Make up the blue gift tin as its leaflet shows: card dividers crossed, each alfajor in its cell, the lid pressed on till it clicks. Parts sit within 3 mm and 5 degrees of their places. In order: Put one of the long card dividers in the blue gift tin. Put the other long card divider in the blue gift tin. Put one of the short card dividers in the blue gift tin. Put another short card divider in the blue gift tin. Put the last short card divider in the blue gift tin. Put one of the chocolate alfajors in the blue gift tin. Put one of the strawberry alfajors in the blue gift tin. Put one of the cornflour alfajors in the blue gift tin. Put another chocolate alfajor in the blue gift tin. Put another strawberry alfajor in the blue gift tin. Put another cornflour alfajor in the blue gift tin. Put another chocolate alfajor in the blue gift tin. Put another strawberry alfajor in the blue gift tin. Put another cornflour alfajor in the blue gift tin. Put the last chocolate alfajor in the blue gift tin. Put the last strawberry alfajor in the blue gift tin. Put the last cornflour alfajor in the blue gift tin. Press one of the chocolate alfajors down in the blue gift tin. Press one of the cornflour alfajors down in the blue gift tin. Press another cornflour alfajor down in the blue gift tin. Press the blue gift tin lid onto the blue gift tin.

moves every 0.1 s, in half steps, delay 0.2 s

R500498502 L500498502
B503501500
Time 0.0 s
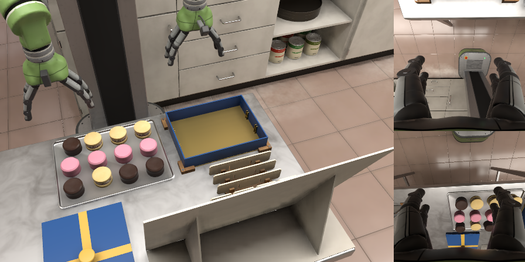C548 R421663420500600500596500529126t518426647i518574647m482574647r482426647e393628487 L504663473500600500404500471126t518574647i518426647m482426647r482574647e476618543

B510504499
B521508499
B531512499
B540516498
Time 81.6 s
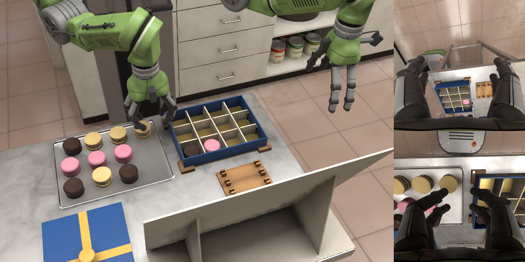C548 R478672417501600500595499532040t518472646i518528647m482528646r482472646e423633467 L584651426500600500515500401126t519573647i518426646m482426646r482574646e533615477

R478502508
R489500504
R495500503
hold
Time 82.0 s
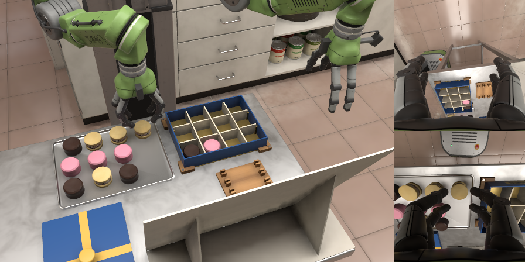C548 R470672420501600500595499532040t518472646i518528647m482528646r482472646e417633472 L584651426500600500515500401126t519573647i518426646m482426646r482574646e533615477

hold
hold
R500508502
R500518502
R499530504498502500500
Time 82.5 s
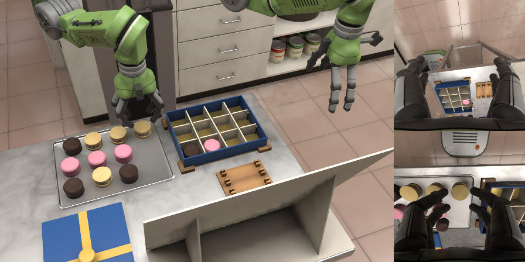C548 R470672420500600500595500532040t518472646i518528647m482528646r482472646e417633472 L584651426500600500515500401126t519573647i518426646m482426646r482574646e533615477

R497538503
R498534502500500500500
R498524502
R500512502
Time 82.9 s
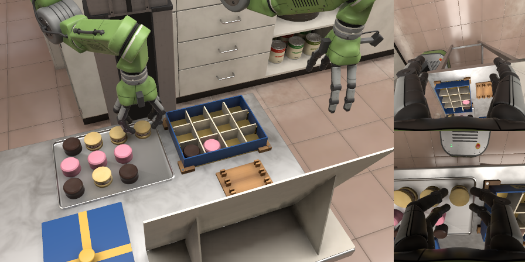C548 R470679420500600500595500531040t518472646i518528647m482528646r482472646e417637472 L584651426500600500515500401126t519573647i518426646m482426646r482574646e533615477

hold
hold
R498498502t500502500i500496499m500498500r500502500
Rt500507500i500490499m500492500r500508500
Rt500511500i500488499m500488500r500511500
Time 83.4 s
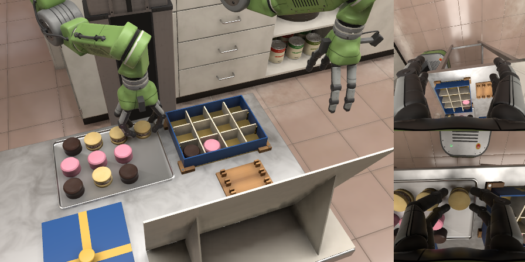C548 R470682420500600500595500532040t518472646i518528647m482528646r482472646e416638473 L584651426500600500515500401126t519573647i518426646m482426646r482574646e533615477

Rt500510500i500495500r500510500
Rt500504501i500501500m500501500r500499500
Rt500502499i500494498m500493498r500507498
Rt500507496i500483494m500483493r500515494
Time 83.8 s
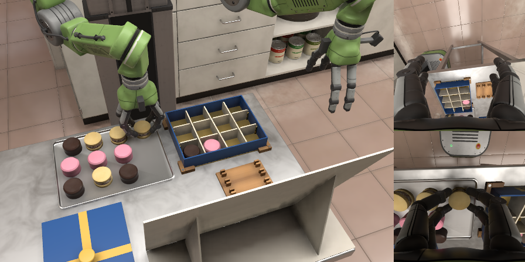C548 R470681420500600500595500532024t518480647i518520647m482523647r482478647e416638473 L584651426500600500515500401126t519573647i518426646m482426646r482574646e533615477

Rt500513494i500475490m500474490r500524491
R498498502t500514494m500475490r500525490
R498486502i500479492m500477491
R498472502i500480492
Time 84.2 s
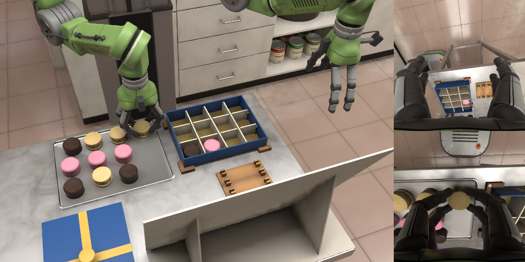C548 R470682420500600500595500532022t519481646i518518646m482521646r482478647e416638473 L584651426500600500515500401126t519573647i518426646m482426646r482574646e533615477

R498454502
R500442502
R500450502
R500466502
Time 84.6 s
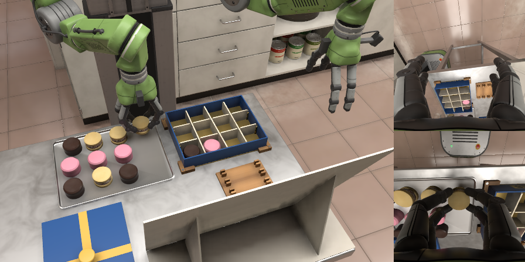C548 R470676420500600500595500532020t519481646i518517646m482520646r482478646e417636472 L584651426500600500515500401126t519573647i518426646m482426646r482574646e533615477

R498482500
hold
hold
hold
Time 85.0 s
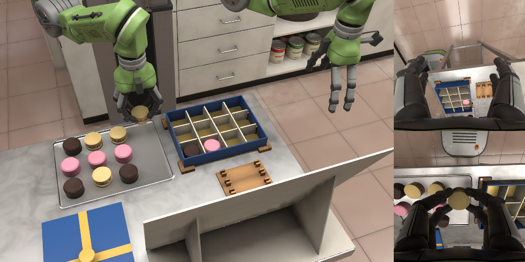C548 R470668420500600500595500532020t519482645i518517646m482520646r482478646e418631471 L584651426500600500515500401126t519573647i518426646m482426646r482574646e533615477

R505498495
R515500485
R526500473e526488475 Le500502500
R537500461
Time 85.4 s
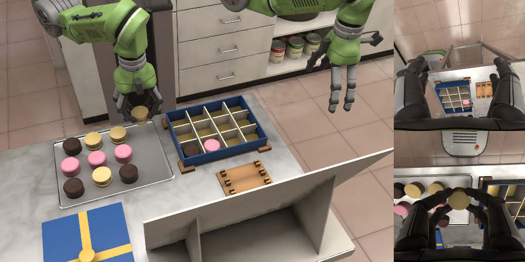C548 R470668420500600500595500532020t519482645i518517646m482520646r482478646e418631471 L584651426500600500515500401126t519573647i518426646m482426646r482574646e533615477

R551500454
R562502450
R574500452e561488445 Le500502500
R582500460
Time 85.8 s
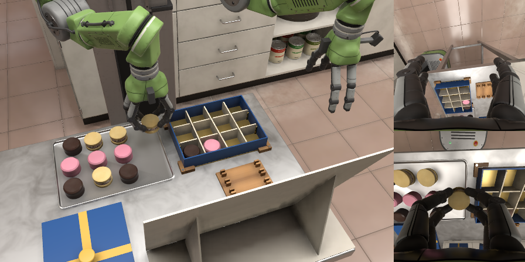C548 R479668412500600500595500532020t519482645i518517646m482520646r482478646e426629463 L584651426500600500515500401126t519573647i518426646m482426646r482574646e533616477

R587500476
R590500490
R593500503
R593500514
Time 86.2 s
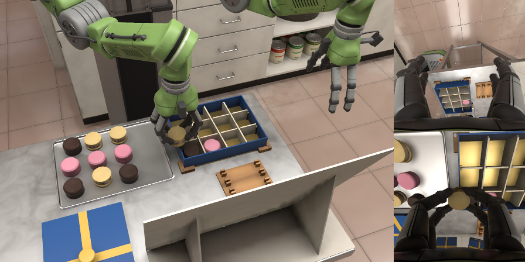C548 R496669403499600501595501532020t519482645i518517646m482520646r482479646e440626452 L584651426500600500515500401126t519573647i518426646m482426646r482574646e533616477

R588500521
R579498523
R561498521
R545498518
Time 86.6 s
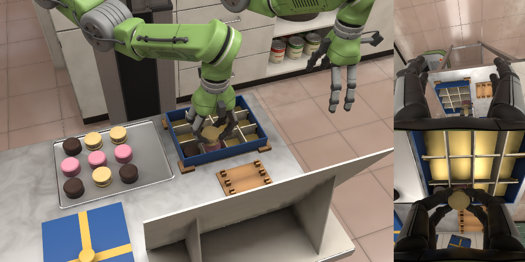C548 R516670405499600500595501532019t519482645i518517646m482520646r482479646e454624447 L584651426500600500515500401126t519573647i518426646m482426646r482574646e533616477

R528500512
R517500508
R507504504
R502508502
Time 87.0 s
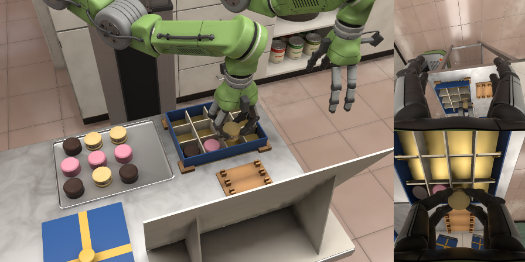C548 R527670408499600500595501532019t519482645i518517646m482520646r482479646e462621447 L585651426500600500515500401126t519573647i518426646m482426646r482574646e533616477

R498518502
R498526502i501481492m501479491r501524490
R498522502i501481492m501479491r501524490
R496516501t499510496i501485494m501484494r501519493
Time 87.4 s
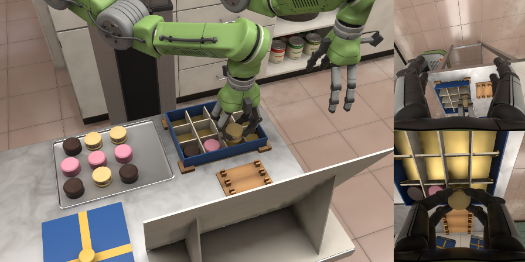C548 R528672409500600500595500532019t519482645i518517646m482520646r482479646e462622447 L584651426500600500515500401126t519573647i518426646m482426646r482574646e533616477

Rt500503499i500495498m500494498r500507498 L498498502
Rt500499500i500501500m500501500r500499500
R498498502t500498500i500501500m500501500r500499500
Rt500498500i500501500m500501500r500498500
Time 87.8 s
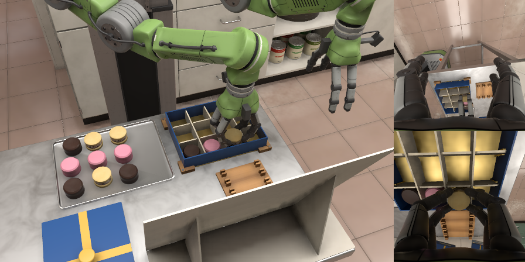C548 R528676409500600500595500532020t519482645i518517646m482520646r482479646e462624447 L584651426500600500515500401126t519573647i518426646m482426646r482574646e533616477

Rt500498500i500502500m500502500r500498500
Rt500494500i500507500m500505500r500495500
Rt499492501i500509500m500506500
Rt499494501m500504500
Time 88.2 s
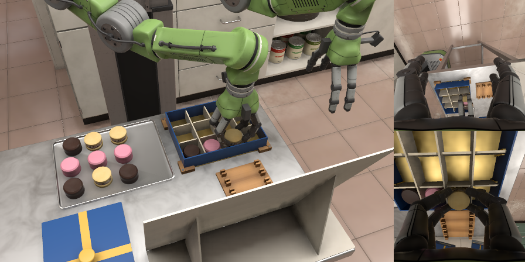C548 R528676409500600500595500532024t520479646i518520646m482523646r482475647e462624447 L584651426500600500515500401126t519573647i518426646m482426646r482574646e533616477

Ri500504501r500499500
Rm500502500r500499500
hold
Rm500501500
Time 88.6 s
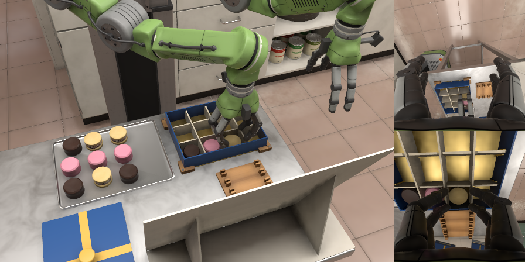C548 R528676409500600500595500532039t519472646i518527646m482527646r482472647e462624447 L584651426500600500515500401126t519573647i518426646m482426646r482574646e533616477

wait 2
R496490501
R492480500
R477480495
R458486487
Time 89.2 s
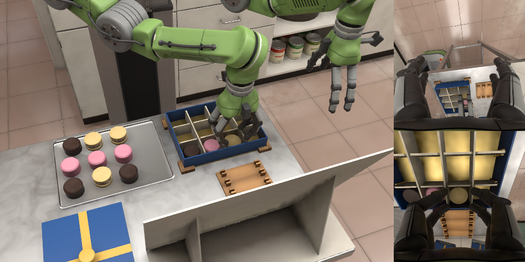C548 R528675409500600500595500532040t519472647i518528647m482528646r482472647e462624447 L584651426500600500515500401126t519573647i518426646m482426646r482574646e533616477

R441486481
R429484477
R416490472
R407498468
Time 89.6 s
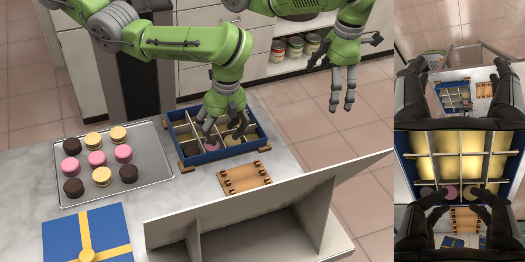C548 R519671405501600500595499532040t519472647i518528647m482528646r482472647e456625447 L584651426500600500515500401126t519573647i518426646m482426646r482574646e533616477

R401502467
R399502466
R397500464
R397500464
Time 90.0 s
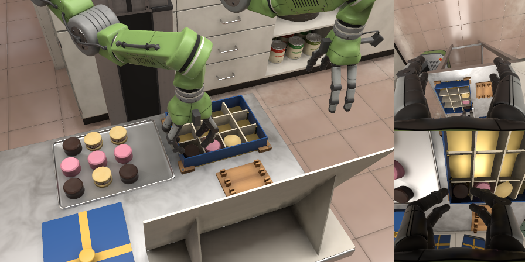C548 R499671398501600500595499532040t519472647i518528647m482528646r482472647e444628448 L584651426500600500515500401126t519573647i518426646m482426646r482574646e533616477

R397502466
R397502466
R397502464
R397502464
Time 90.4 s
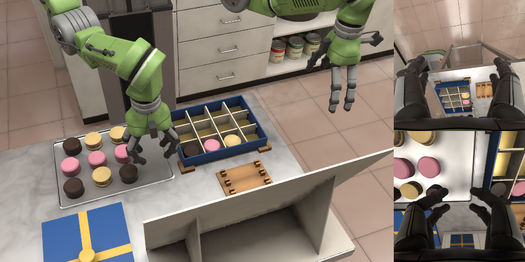C548 R480671391501600500595499532040t519472647i518528647m482528646r482472647e434629450 L584651426500600500515500401126t519573647i518426646m482426646r482574646e534616477

R397500464
R399500466
R403502467
R410502471
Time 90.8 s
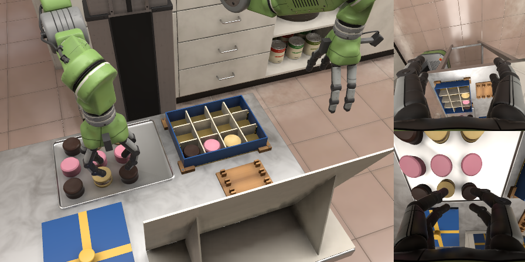C548 R456672382501600500595499532040t519472647i518528647m482528646r482472647e426629451 L584651426500600500515500401126t519573647i518426646m482426646r482574646e534616477

R429500477
R448500483
R466498489
R477498493
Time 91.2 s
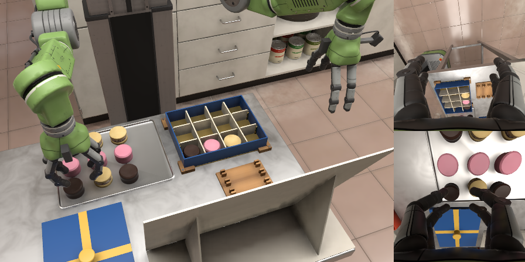C548 R438672376501600500595499532040t519472647i518528647m482528646r482472647e421629449 L584651426500600500515500401126t519573647i518426646m482426646r482574646e533616477

R488498498500500502500
R496500501
hold
hold
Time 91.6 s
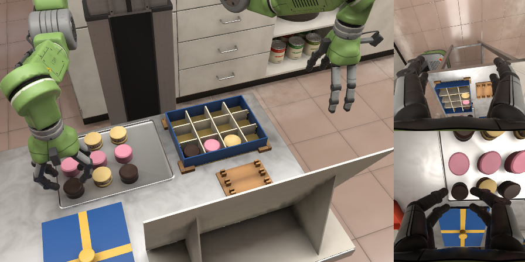C548 R434672374500600500595500532040t519472647i518528647m482528646r482472647e420628448 L584651426500600500515500401126t519573647i518426646m482426646r482574646e533616477

hold
R500508502
R500518502
R500530502
R500538502
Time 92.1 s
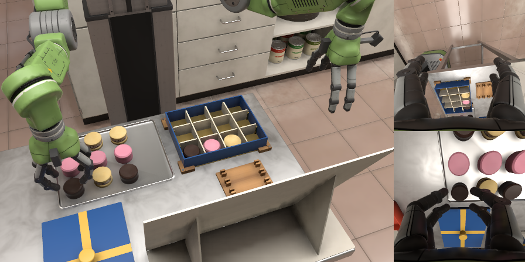C548 R435673374500600500595500532040t519472647i518528647m482528646r482472647e420629448 L584651426500600500515500401126t519573647i518426646m482426646r482574646e533616477

R500534502
R497522503
R497510503
hold
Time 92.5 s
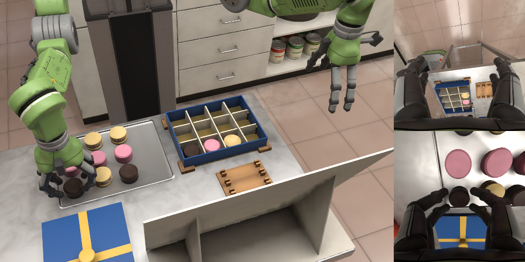C548 R435681374500600500595500532040t519472647i518528647m482528646r482472647e420632449 L584651426500600500515500401126t519573647i518426646m482426646r482574646e533616477

R500500502
Rt500503500i500497500m500498500r500503500
Rt500508500i500491500m500492500r500508500
Rt500512500i500488500m500489500r500512500
Rt500501500i500497499m500498500r500502500
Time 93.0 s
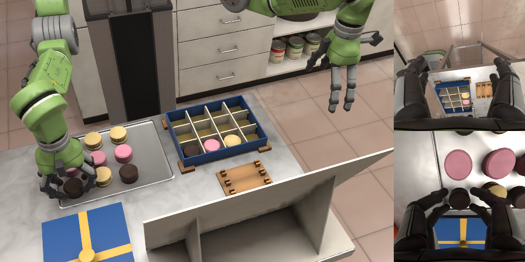C548 R435682375500600500595500532039t519473647i518528647m482528646r482472647e420633449 L584651426500600500515500401126t519573647i518426646m482426646r482574646e533616477

Rt500504498i500492497m500492498r500509497
Rt500508496i500486494m500485494r500515494
R498496502t500510496i500485494m500484494r500517494
R498486502
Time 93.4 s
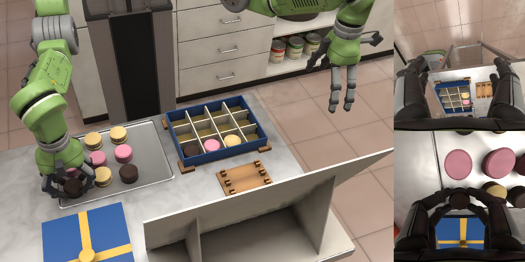C548 R435682375500600500595500532026t519479646i518521646m482523647r482477647e420633449 L584651426500600500515500401126t519573647i518426646m482426646r482574646e533616477

R500474502
R500454502t500507498i500489496m500487496
R500440502
R498448502t500508497i500487496m500486495r500517494
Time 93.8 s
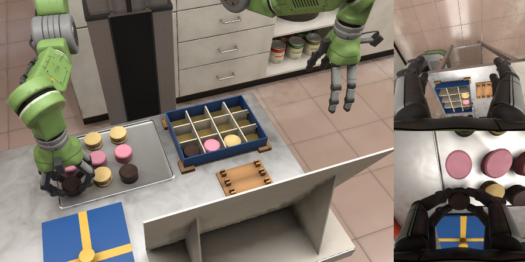C548 R434680375500600500595500532021t519481645i518518645m482521646r482478646e420632449 L584651426500600500515500401126t519573647i518426646m482426646r482574646e533616477

R500466502t499509497i500485495m500483494r500519493
R498482500t499507497i500487496m500486495r500517494
Rt499506498i500489496m500487496r500516495
hold
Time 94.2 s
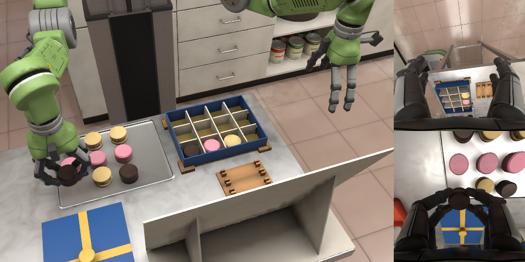C548 R435669375500600500595500532020t519482645i518518645m482521645r482478646e420627448 L584651426500600500515500401126t519573647i518426646m482426646r482574646e533616477

hold
R513498507
R528498514
R545500520
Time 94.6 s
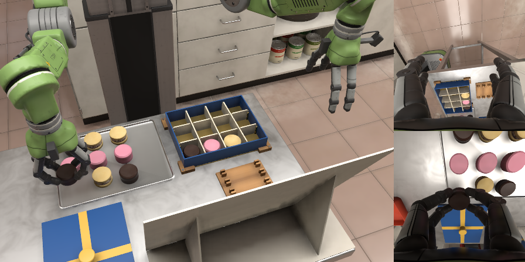C548 R435668374500600500595500532021t518481645i518518645m482521646r482478646e420626447 L584651426500600500515500401126t519573647i518426646m482426646r482574646e533616477

R561500523
R578500529
R591500534
R598500537t500508497i500488495m500485495r500517494
